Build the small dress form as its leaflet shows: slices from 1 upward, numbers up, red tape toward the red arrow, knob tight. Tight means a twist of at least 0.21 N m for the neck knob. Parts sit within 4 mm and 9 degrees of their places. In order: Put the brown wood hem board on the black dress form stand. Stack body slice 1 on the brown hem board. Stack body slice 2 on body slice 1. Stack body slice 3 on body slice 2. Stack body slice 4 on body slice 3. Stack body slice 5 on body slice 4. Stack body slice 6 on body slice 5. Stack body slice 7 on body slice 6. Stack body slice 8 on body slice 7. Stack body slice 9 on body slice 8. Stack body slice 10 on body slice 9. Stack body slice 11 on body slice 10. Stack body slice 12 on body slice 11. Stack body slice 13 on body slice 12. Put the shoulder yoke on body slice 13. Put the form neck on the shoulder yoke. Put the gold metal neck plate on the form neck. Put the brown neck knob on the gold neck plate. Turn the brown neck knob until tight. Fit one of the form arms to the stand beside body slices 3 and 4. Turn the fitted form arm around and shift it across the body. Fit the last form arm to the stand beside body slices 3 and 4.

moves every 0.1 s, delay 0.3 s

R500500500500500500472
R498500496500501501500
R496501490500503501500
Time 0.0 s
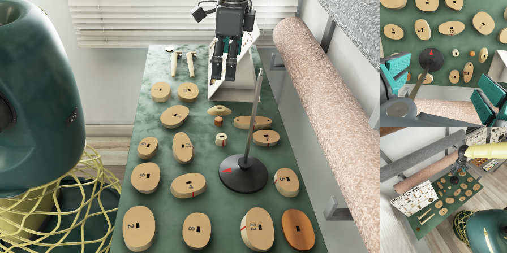C542 R521595411500600500522500598112e415493376

R493503481501506502500
R490504473501508504500
R487505463502511505500
R484506455502513506500
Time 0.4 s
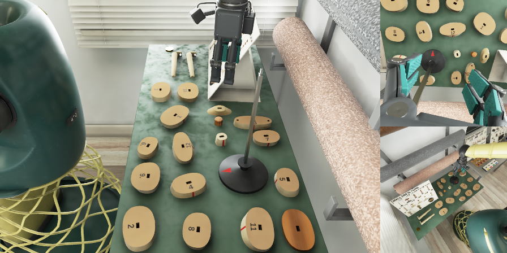C542 R520595408499600500525500597084e414493375

R484508452503515507500
R488509453503516508500
R495511458504516508500
R501513465504516508500
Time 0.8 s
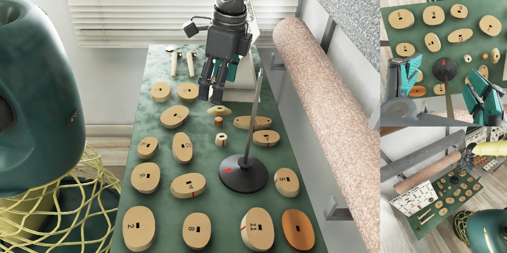C542 R514598392492600504541499591084e411492368

R508515471505516508500
R514516476505516507500e526513478
R519517480506516507500e528515479
R522518483507516507500
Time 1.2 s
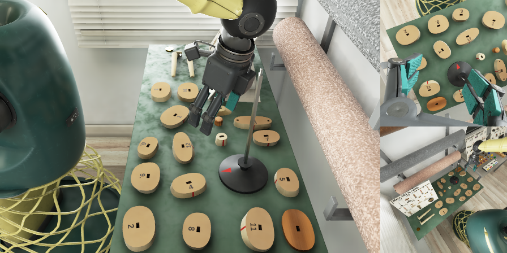C542 R512603375482597515562500578084e413493358

R524518486508516506500
R526518488508516505500
R527518489508516505500
R529519491508516505500
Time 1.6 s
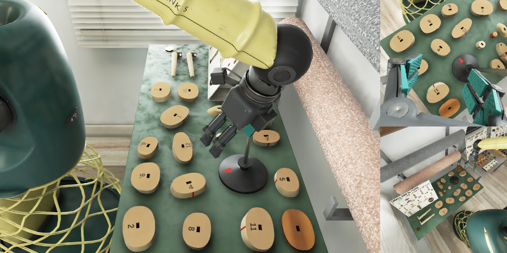C542 R521610366477593529579500561084e425500349

R530519492509515504500
R530519491509515503500
R530520490510516502500
R531522491510516502500
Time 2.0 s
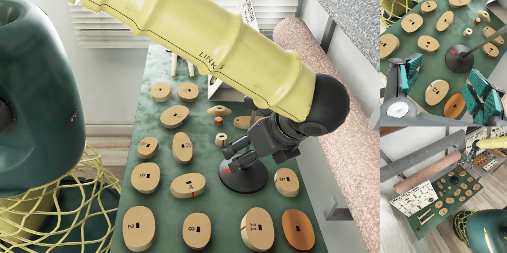C542 R533618361479587545591501541084e438509341

R533525491510516501500
R534528491510517501500
R532533492509515500500
R530540493507512499500
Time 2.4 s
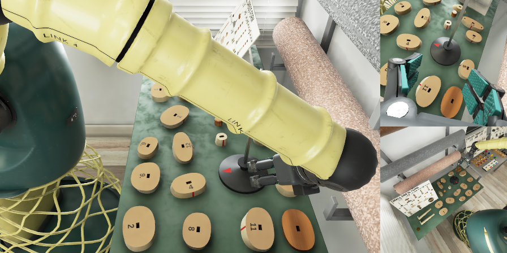C542 R546627357488578561598501519084e448520331

R524540496505508499500
R515536499
R509528501
R506520502
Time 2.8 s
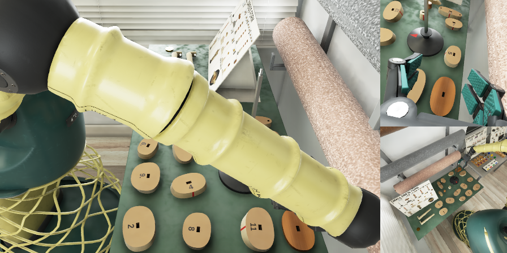C542 R560643354500570571600501500084e458534322

R504513501
R502509500
R502505500
R501502501
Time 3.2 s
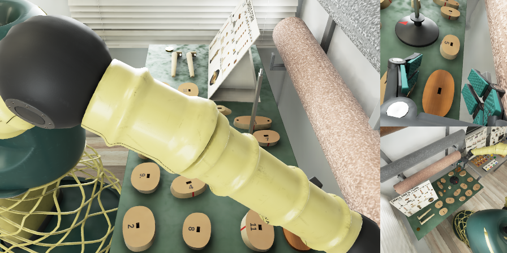C542 R564654354501569572600500498084e465544320

hold
hold
hold
hold
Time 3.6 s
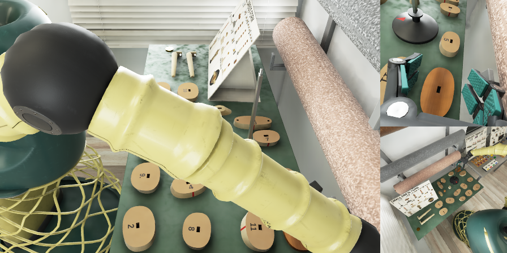C542 R564656354502569572600500498084e466545320

hold
R500502500
R500505500
R500506500
R500506501
R501505501
R501505501
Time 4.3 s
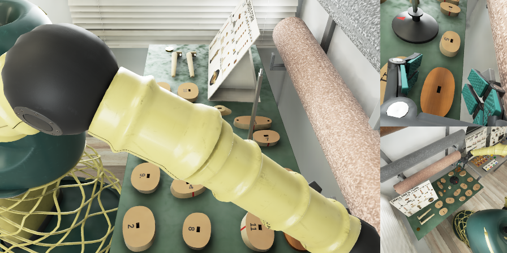C542 R564657353502569572600500498084e467546320

R500505500
R500505500
R500505500
R501505501
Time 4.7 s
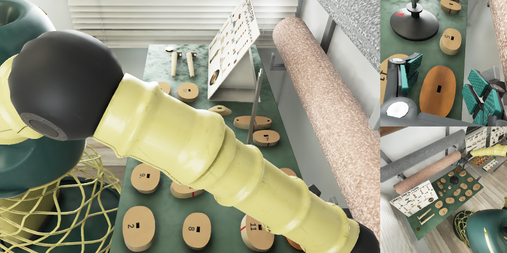C542 R565660354501569572600500498084e468548319

R500506501
R500506501
R500506500
R501505500
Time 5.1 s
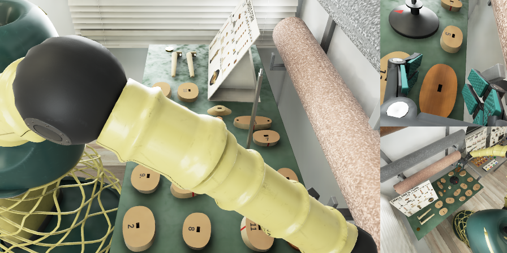C542 R565662354502569572600500498084e468549319

R501505500
R501505501
R501504501
R500502501
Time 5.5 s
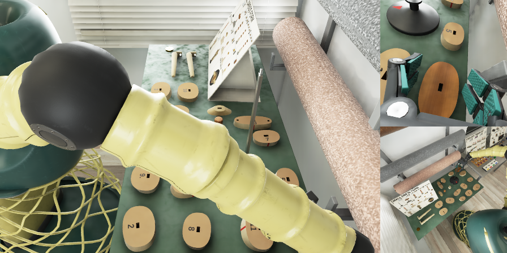C542 R565665354502569572600500498084e469551319

R500501500
hold
R500501500
hold
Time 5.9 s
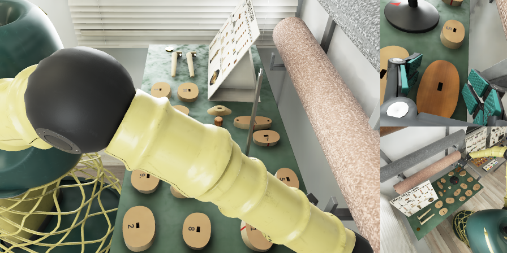C542 R565666354502569572600500498084e470552319

hold
R499500501
R499501500
R500501500
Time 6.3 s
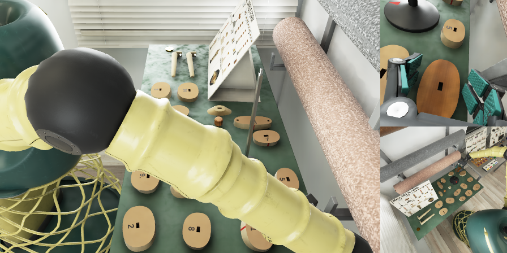C542 R565667354502569572600500498084e470552319

hold
hold
R500501501
hold
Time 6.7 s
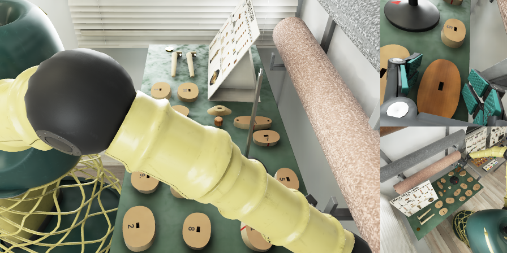C542 R565667354502569572600500498084e470552319

R500500500
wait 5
R500498500
R500497500
hold
hold
hold
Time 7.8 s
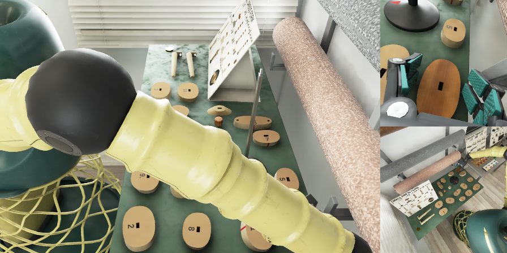C542 R565667354502569572600500498084e470552319

R500499500500500500476
hold
hold
hold
R500500501
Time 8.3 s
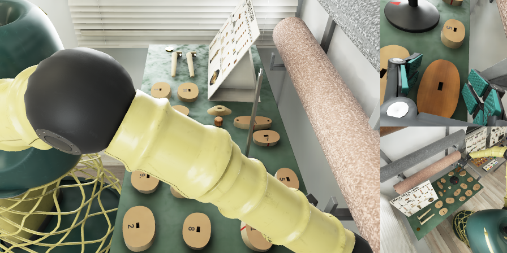C542 R565667354502569572600500498080e470552319

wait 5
R499493500
R499485500
R498475501
R498467502
R495458503
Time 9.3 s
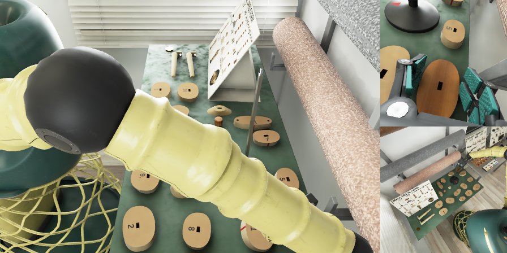C542 R565666354502569572600500498071e470551319

R491451505
R487448507
R486448507500499500500
R485449508
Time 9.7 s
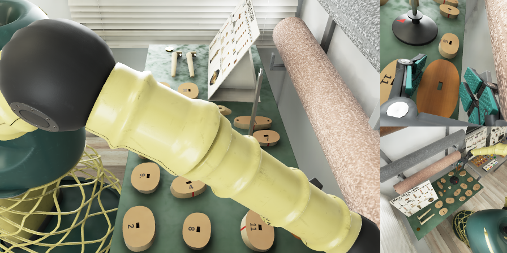C542 R564652354502569572600500498071e465543320

R485450508
R484449508500499501500
R484448508
R484449508500499500500
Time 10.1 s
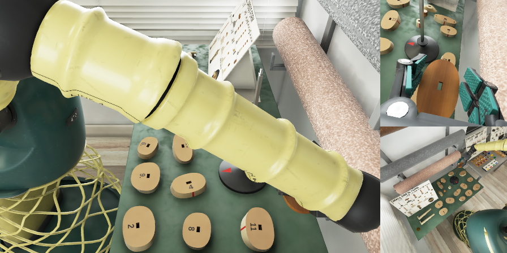C542 R558630357502569572600499498071e454529323

R483450508
R484450509
R485450511500499501500
R485451516500498501500
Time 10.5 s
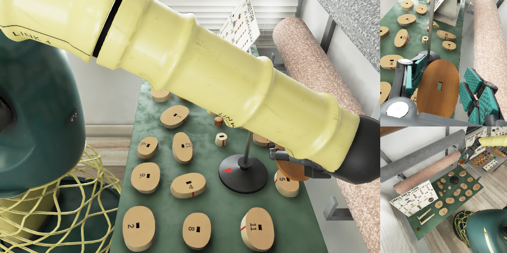C542 R551608361501570572600500499071e442517327

R484454521
R485460529
R487468538
R491483546
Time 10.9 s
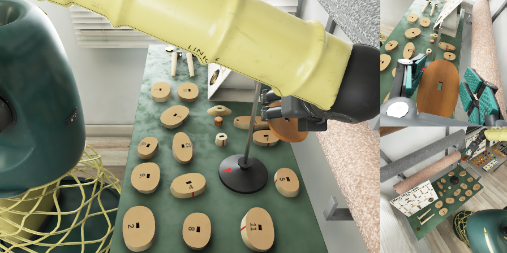C542 R544587366500570572600500500071e430508332

R494496549
R497504543
R498508534
R499510523501500499500
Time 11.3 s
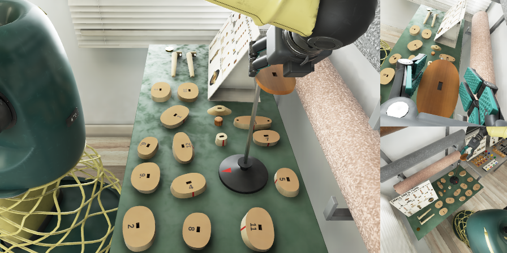C542 R539573381499570571600500500071e423501340

R499511513
R499509506
R499507502
hold
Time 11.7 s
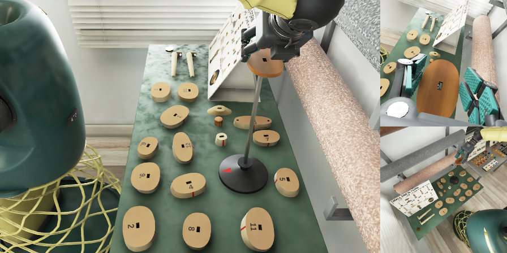C542 R538576396499570572600500501071e424500347

hold
hold
hold
R501501500
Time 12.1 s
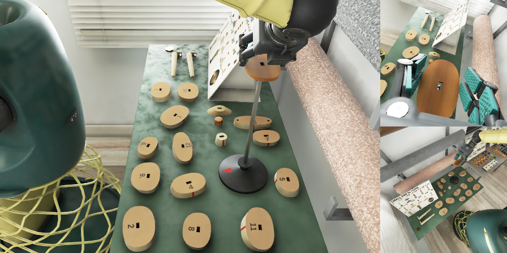C542 R538579398500569572600500501071e424500347

hold
R500502500
R499502501
R500503501
R500503501
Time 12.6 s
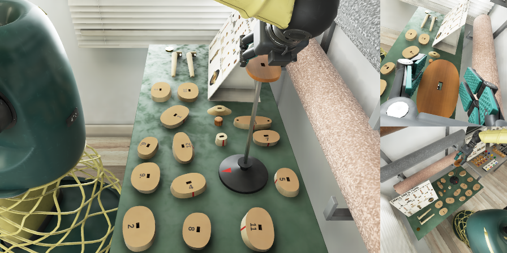C542 R538580398500569572600500501071e425500347

R500504500
R500504500
R500503500
R500503501
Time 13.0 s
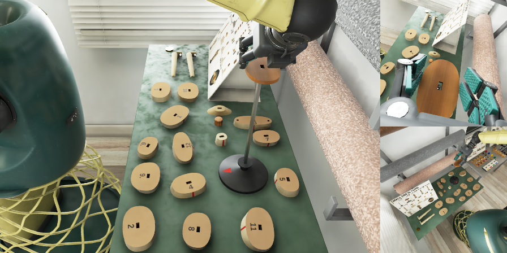C542 R538581398500569572600500501071e425500347

R499503501
R500503500
R500503500
R500503500
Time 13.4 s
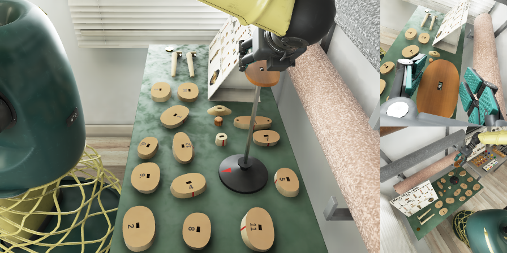C542 R538583398500569572600500501071e426501346

R500503500
R500503500
R500504501
R500505501
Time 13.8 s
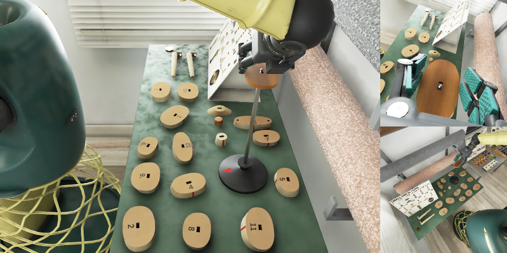C542 R538584398500569572600500501071e426501346

R500505501
R499505500
R500505500
R500504500
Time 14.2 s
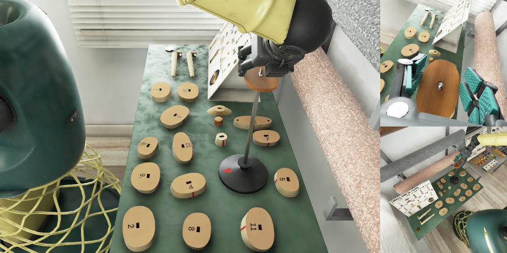C542 R538586398500569572600500501071e427501346

hold
hold
hold
hold
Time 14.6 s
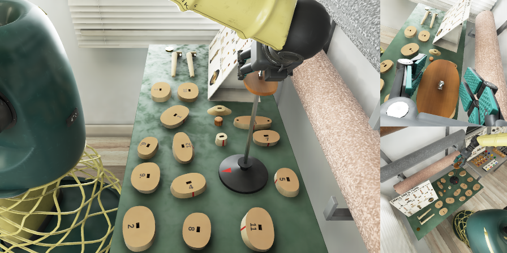C542 R538588398500569572600500501071e427502345

R500503500
R500505500
R500508501
R500511501e504501503
R499515501
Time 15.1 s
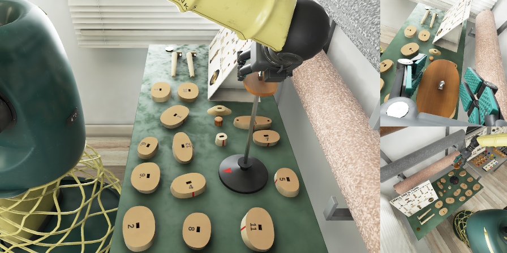C542 R538589398500569572600500501071e427502345

R500518500
R500522500
R500524500
R500523500
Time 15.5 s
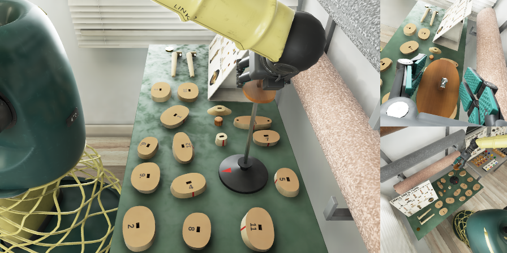C542 R538594398500570572600500501071e429502346

R500523500
R500524500
R500523500
R500523500
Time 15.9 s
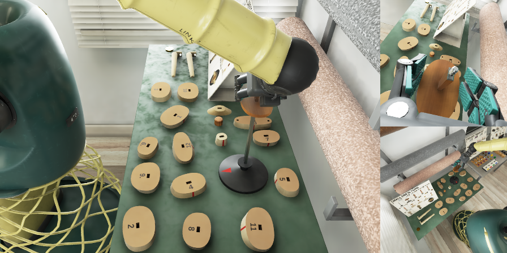C542 R538604398500569572600500501071e433505344

R500524500
R500523501
R500522501
R500523501
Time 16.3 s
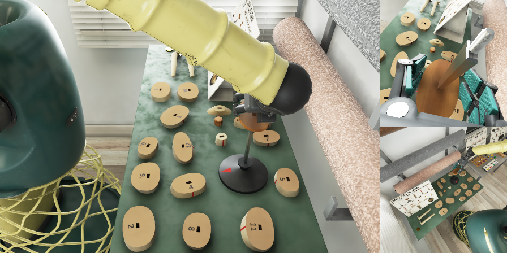C542 R538615398500569572600500501071e438508342

R500523501
R499524500
R499523500
R500523500
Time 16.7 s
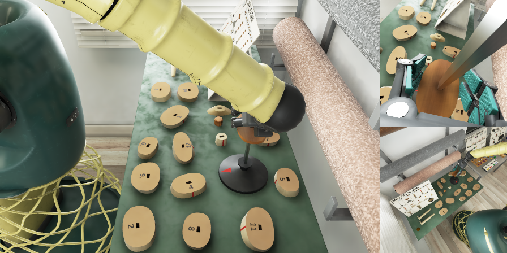C542 R538625398500570572600500501071e442512340

R500523501
R500523501
R500524500
R499523500
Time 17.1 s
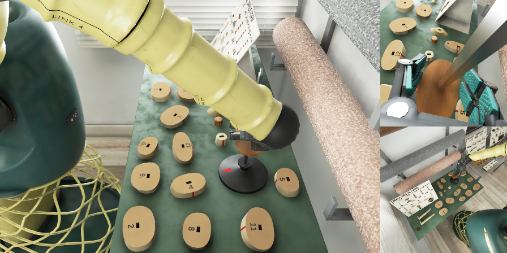C542 R538635398500569572600500501071e447516338

R499523500
R500520501
R500517501
R500513501
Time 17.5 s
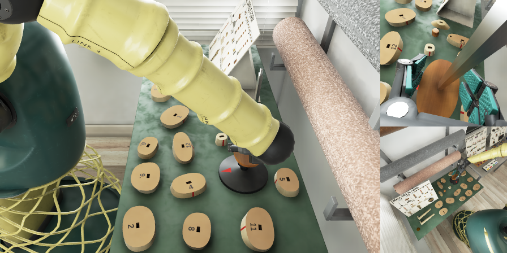C542 R538645398500569572600500501071e453521336

R499510501
R500507500
R500504500
R500502500
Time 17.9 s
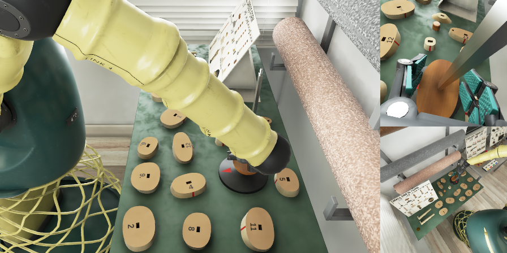C542 R538652398500570572600500501071e456525334

hold
hold
R500500500500500500520
hold
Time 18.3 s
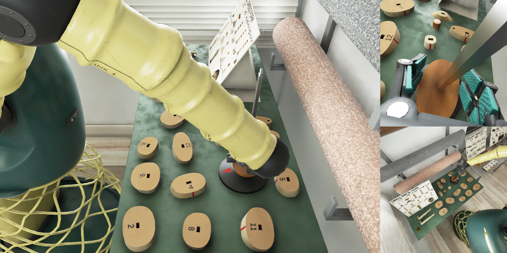C542 R538654398500569572600500501071e458527334

hold
hold
hold
hold
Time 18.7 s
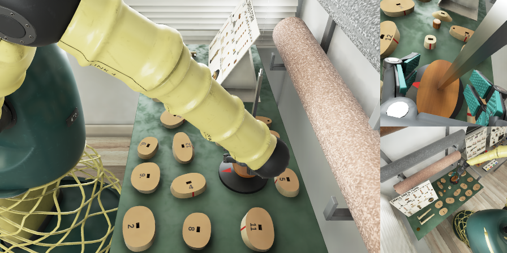C542 R538654398500569572600500501091e458527334

R500499497
R500497493
R500493483
R500488473
R498483462500499500500
R494481457498497500500
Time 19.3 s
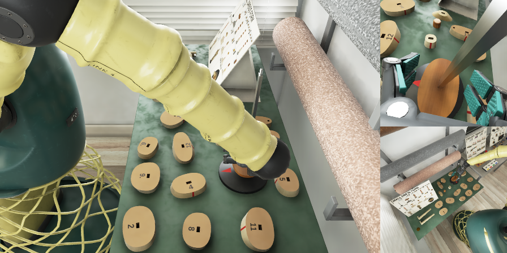C542 R538653396500569572600500501091e457527333

R482481466496492500500
R470482480493486500500e481479513
R463486492491483499500
R462488500491482499500
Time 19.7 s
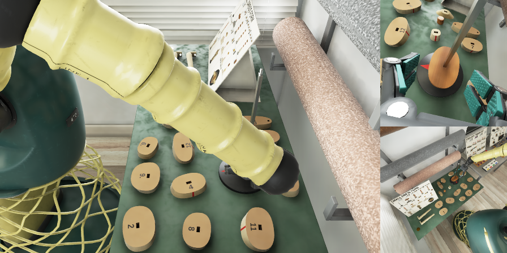C542 R536647381499570571600500502091e451524328

R462490503491483499500
R462491506491483498500
R464492509492482498500
R466493511493482498500
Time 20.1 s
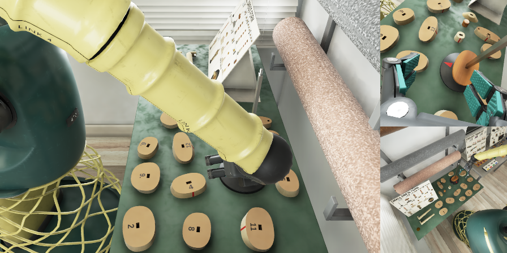C542 R522640376485577562597499524091e442515333

R469495512494482497500
R471495514495482497500
R474495517496481498500
R478496518496481498500
